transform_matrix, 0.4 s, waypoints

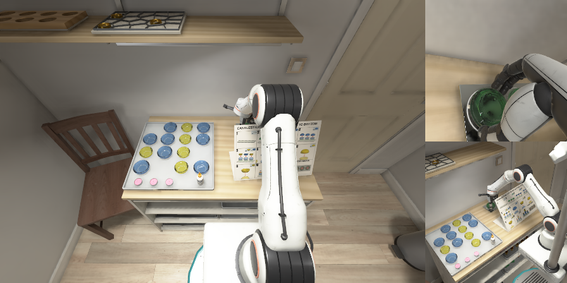R 788 -60 43, 1 -1 -100, 81 -59 1, 80, tips 22 16 177, 34 118 178, 9 117 178, -14 61 79, -32 59 72. Base. Head 0 50. Camera 20 156 828, 64 0 -77, 0 -100 0
matrix: 0.590 0.807 0.009 0.788 0.807 -0.590 -0.012 -0.060 -0.004 0.014 -1.000 0.043; gripper: 0.080; thumb: 0.022 0.016 0.177; index: 0.034 0.118 0.178; middle: 0.009 0.117 0.178; ring: -0.014 0.061 0.079; little: -0.032 0.059 0.072
base: 0.000 0.000 0.000
head: -0.001 0.881

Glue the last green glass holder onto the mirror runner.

matrix: 0.590 0.807 0.009 0.786 0.807 -0.590 -0.012 -0.060 -0.004 0.014 -1.000 0.038; gripper: 0.065; thumb: 0.022 0.029 0.176; index: 0.033 0.112 0.177; middle: 0.009 0.111 0.177; ring: -0.014 0.062 0.079; little: -0.031 0.059 0.072
